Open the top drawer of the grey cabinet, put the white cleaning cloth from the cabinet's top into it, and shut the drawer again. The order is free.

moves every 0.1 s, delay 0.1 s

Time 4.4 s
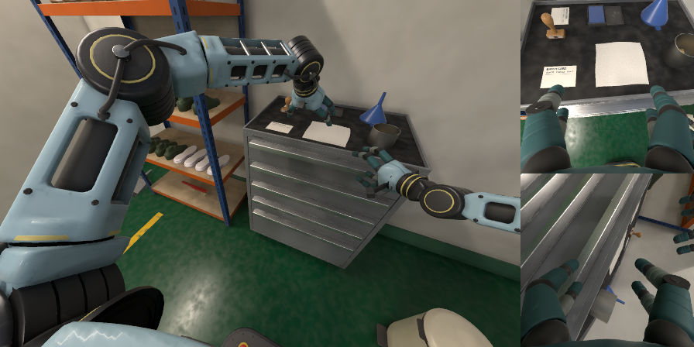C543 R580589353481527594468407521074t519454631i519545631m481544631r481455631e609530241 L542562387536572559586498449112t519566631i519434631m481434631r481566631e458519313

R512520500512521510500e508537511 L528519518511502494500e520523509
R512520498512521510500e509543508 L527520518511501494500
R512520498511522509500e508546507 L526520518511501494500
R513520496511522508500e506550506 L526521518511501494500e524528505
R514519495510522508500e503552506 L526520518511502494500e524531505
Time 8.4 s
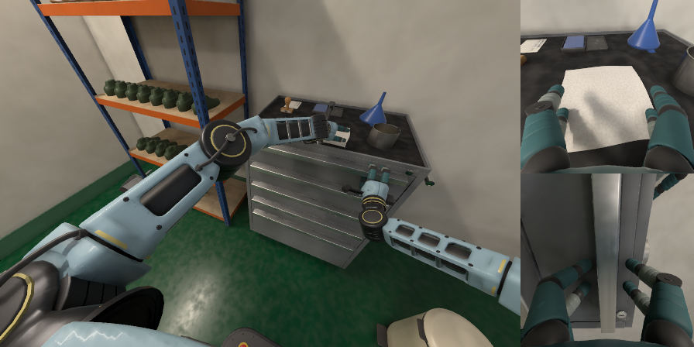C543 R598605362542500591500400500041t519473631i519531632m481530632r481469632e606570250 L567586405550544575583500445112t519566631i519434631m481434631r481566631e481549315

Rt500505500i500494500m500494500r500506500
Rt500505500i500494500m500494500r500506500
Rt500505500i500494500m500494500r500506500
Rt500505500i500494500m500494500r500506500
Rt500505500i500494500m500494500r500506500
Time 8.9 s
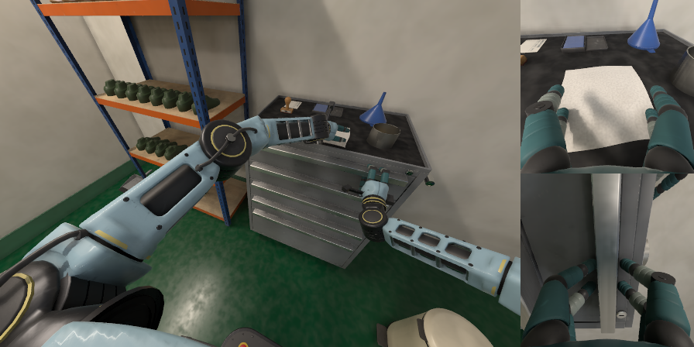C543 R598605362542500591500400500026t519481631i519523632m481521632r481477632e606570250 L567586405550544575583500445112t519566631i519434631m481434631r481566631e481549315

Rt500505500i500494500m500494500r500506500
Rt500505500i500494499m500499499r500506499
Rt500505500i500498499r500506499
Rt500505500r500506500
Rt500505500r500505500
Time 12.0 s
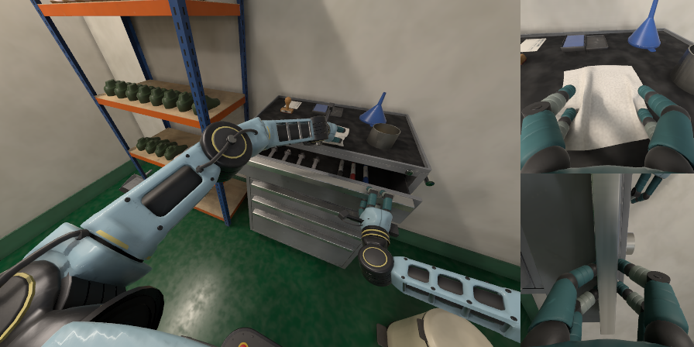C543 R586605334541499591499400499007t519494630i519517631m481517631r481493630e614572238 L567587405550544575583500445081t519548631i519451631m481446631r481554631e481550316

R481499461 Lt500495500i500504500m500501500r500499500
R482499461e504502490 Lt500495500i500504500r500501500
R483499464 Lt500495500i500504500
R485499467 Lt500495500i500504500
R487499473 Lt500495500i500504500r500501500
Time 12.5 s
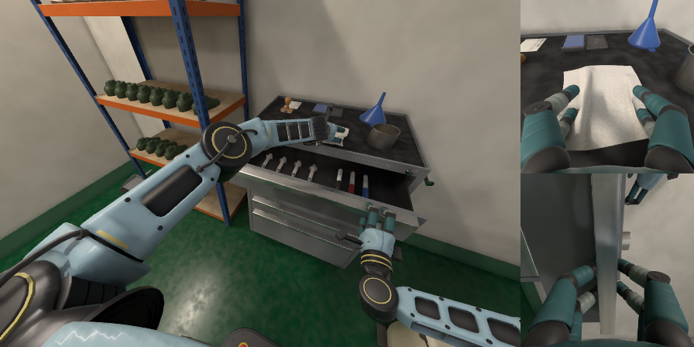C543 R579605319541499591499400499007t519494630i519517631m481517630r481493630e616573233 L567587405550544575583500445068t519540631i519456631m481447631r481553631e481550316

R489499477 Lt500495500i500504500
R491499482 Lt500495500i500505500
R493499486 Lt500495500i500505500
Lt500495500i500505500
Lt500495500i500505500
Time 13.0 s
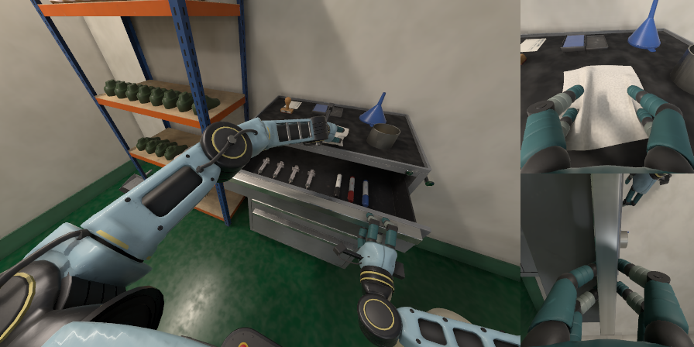C543 R576605312541499591499400499007t519494630i519517631m481517630r481493630e616575232 L567587405550544575583500445055t519533631i519462631m481447631r481553631e481550316

Lt500495500i500505500
Lt500495500i500505500
Lt500495500i500505500
Lt500495500i500505500
Lt500495500i500505500
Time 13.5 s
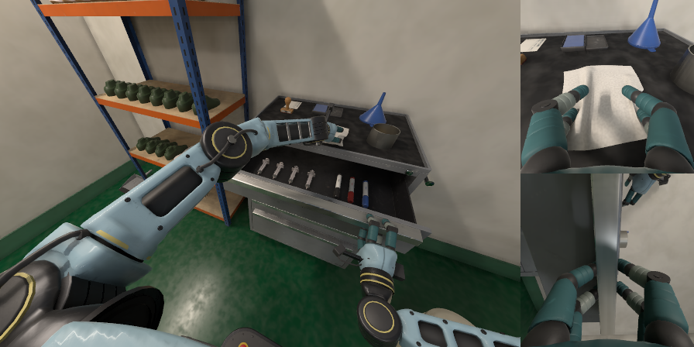C543 R576605312541498591499400499007t519494630i519517631m481517630r481493630e616575232 L567587405550544575583500445041t519526631i519469631m481447631r481553631e481550316

Lt500494500i500505500
Lt500494500i500506500
Lt500494500i500506500
Lt500494500i500506500
Lt500494500i500506500
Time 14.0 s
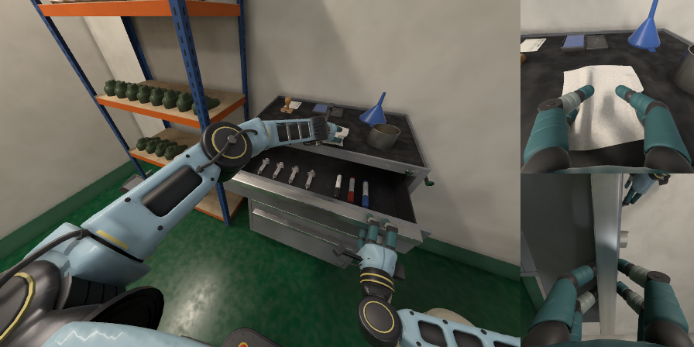C543 R576605312541498591499400499007t519494630i519517631m481517630r481493630e616575232 L567587405550544575583500445024t519517631i519476631m481447631r481553631e481550316

Lt500494500i500506500
Lt500494500i500506500
Lt500494500i500506500
Lt500494499i500506499
Lt500494499i500506499
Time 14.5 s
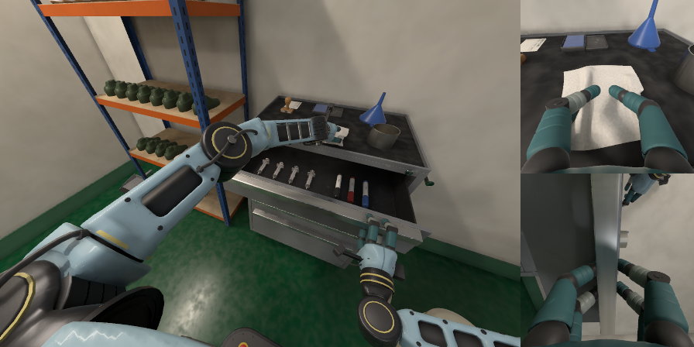C543 R576605312541498591499400499007t519494630i519517631m481517630r481493630e616575232 L567587405550544575583500445006t519507631i519485631m481447631r481553631e481550316

Lt500495500i500505500
Lt500496500i500504500
Lt500496500i500504500
Lt500497500i500505500
Rt500511495r500514493 Li500506500
Li500506499
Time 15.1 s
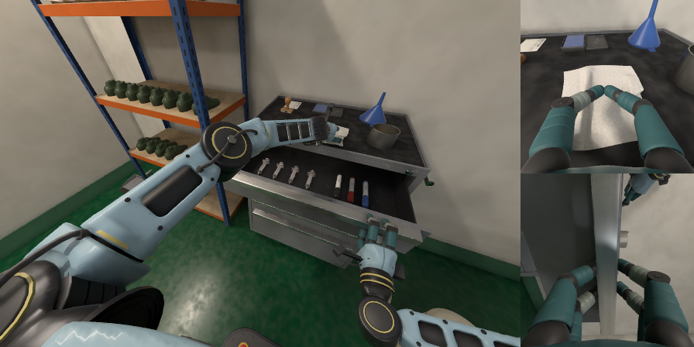C543 R576605312541498591499400499007t519494630i519517631m481517630r481493630e616575232 L567587405550544575583500445000t519502632i519489632m481447631r481553631e481550316

Li500508499
Li500508498
Li500509498
Lt500495498i500507497m500505501r500496501
Lt500488494i500518491m500518501r500483501
Lt500480488i500529482m500532499r500469499
Lt500475483i500536474m500541494r500459495
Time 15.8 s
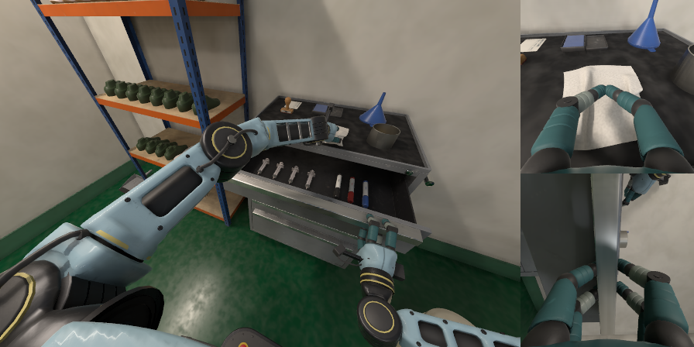C543 R576605312541498591499400499007t519494631i519517631m481517630r481493630e616575232 L567587405550544575583500445000t519503632i519492633m481460632r481543632e481550316

Li500538474m500534493r500465493
Li500540473m500524492r500474492
Lt500477485m500512495
Lm500505498
Li500540472r500495498
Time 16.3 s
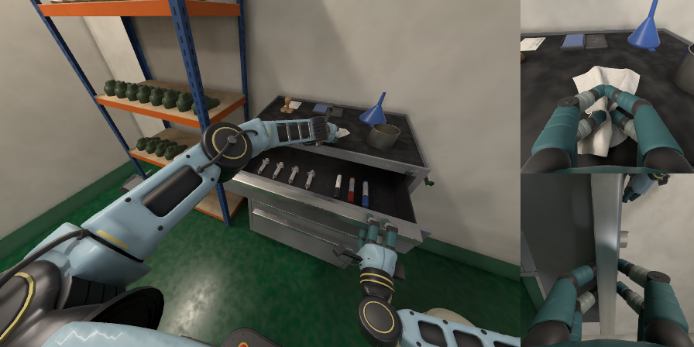C543 R576605312541499591499400499007t519494631i519517631m481517630r481493630e616575232 L567588405550544575583500445000t519502631i519493633m481492625r481510626e481550316

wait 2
L497494497t500476485
L496485495
L495472492500499501500
L493461489498499501500
L489450484493497504500t500476484
L485442479488497507500
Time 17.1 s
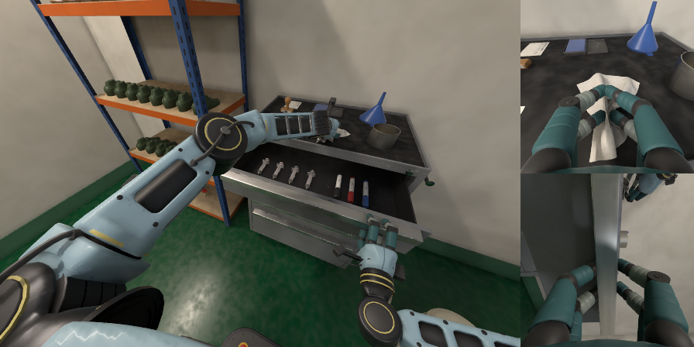C543 R576605312541499591499400499007t519494631i519517630m481517630r481493630e616575231 L566579403548545575584500446000t519502632i519493633m481492625r481510626e477542316

L480440471483496510500
L477443464480497511500
L474453460479497511500
L472464458478497512500
L472477456477497512500
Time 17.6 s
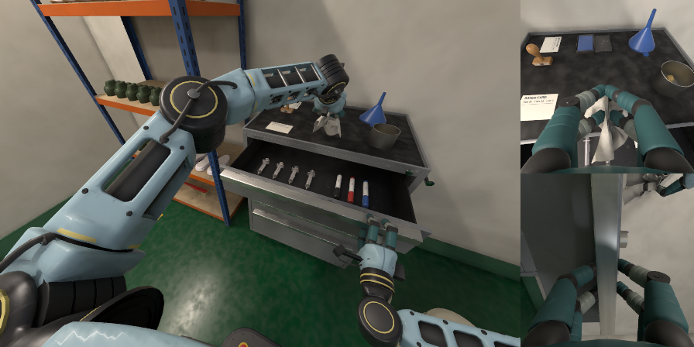C543 R576605312541498591499400499007t519494631i519517630m481517630r481493630e616575232 L557558392538566565587499450000t519502632i519493633m481492625r481510626e472528314

L472488456476497512500
L473496457476497512500
L474502459477497512500
L475507459477497513500
L475510459477497513500
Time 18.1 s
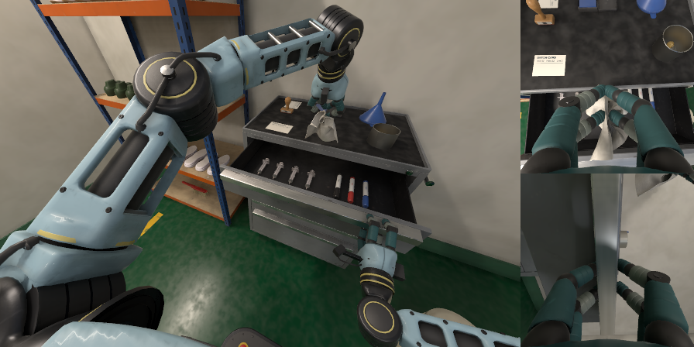C543 R576605312541499591499400499007t519494630i519517630m481517630r481493630e616575232 L547555375523588542589499454000t519502632i519493633m481492625r481510626e470524312

L476511460478497512500
L477511462481497510500
L481510469485497508500
L485507476489498506500
L490505485493499504500
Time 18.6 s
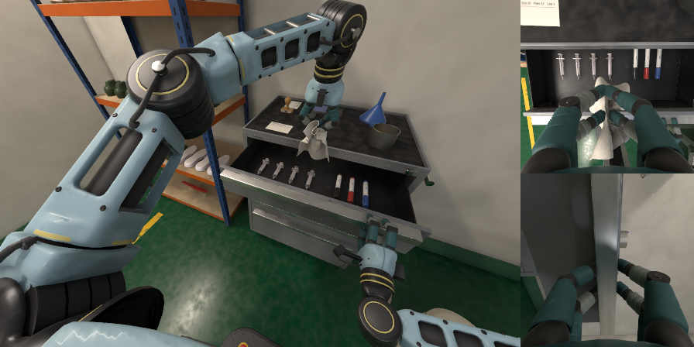C543 R576605312541499591499400499007t519494630i519517630m481517630r481493630e616575232 L538559360509598519591500458000t519502632i519493633m481492625r481510626e468523313

hold
hold
hold
hold
hold
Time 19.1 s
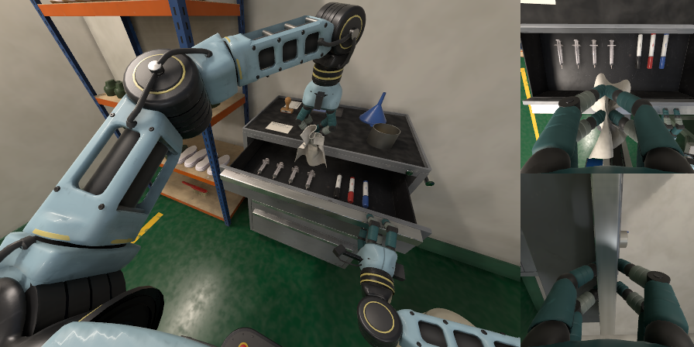C543 R576605312541499591499400499007t519494630i519517630m481517630r481493630e616575232 L537560357506599514591501458000t519502632i519493633m481492625r481510626e468523313

hold
hold
hold
hold
hold
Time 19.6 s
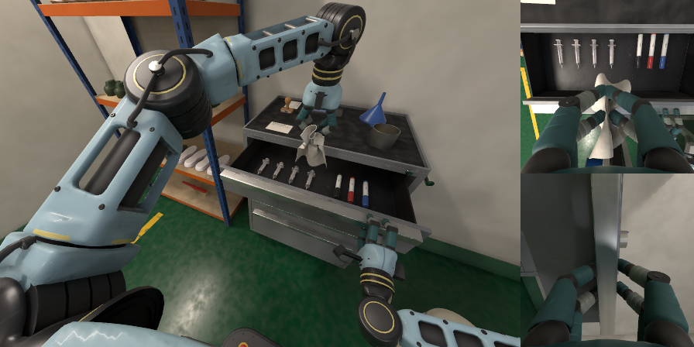C543 R576605312541499591499400499007t519494630i519517630m481517630r481493630e616575232 L537560357506599514591501458000t519502632i519493633m481492625r481510626e468523313

hold
hold
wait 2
L499509499499500500500
L499521499498500501500
L499540500496500502500
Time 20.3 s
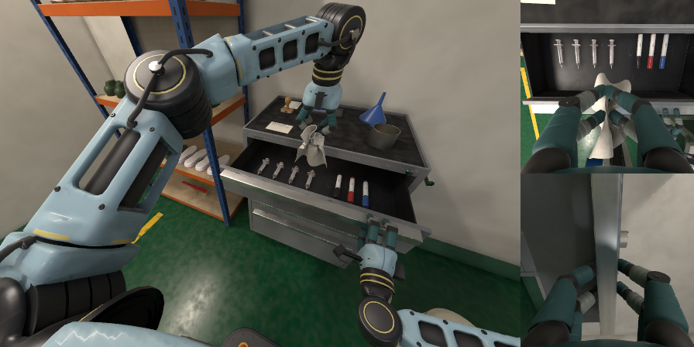C543 R576605312541499591499400499007t519494631i519517630m481517630r481493630e616575232 L537562357506599514591500458000t519502632i519493633m481492625r481510626e468524314

Rt500510495i500480491m500481492r500513494 L499554500494500503500e503521509
L498563501493500503500
L498567501492500502500
L495568502493499502500
L491568503494499502500
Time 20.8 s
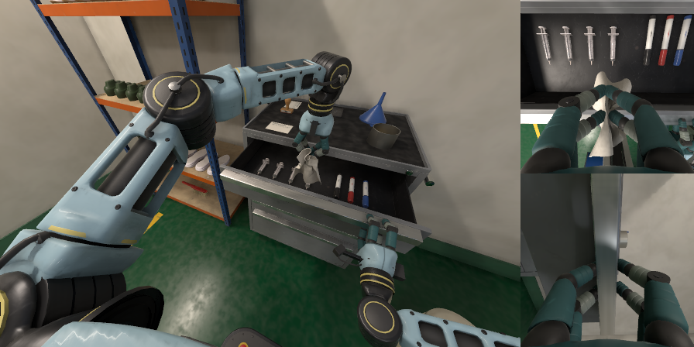C543 R576605312541499591499400499007t519493630i519517630m481517630r481493630e616575232 L537584358502600505591500458000t519502632i519493633m481492625r481510626e469534318

L483565506496500502500
L476561509497500501500
L470554512
L468547513
L468537512
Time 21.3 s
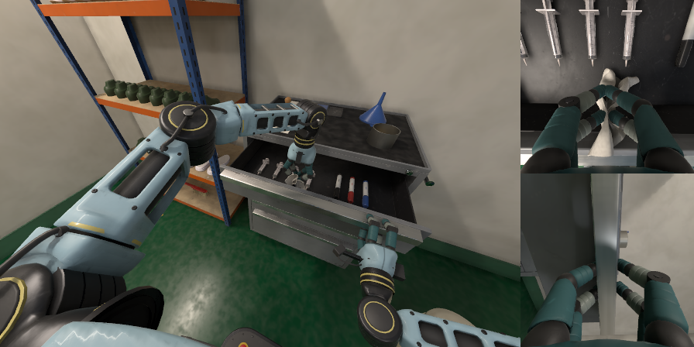C543 R576605312542499591499400499007t519493630i519517630m481517630r481493630e616575232 L529610361500600500591500459000t519502632i519493633m481492625r481510626e463545322

L471529511
L477521508
L483514506
L489508503
hold
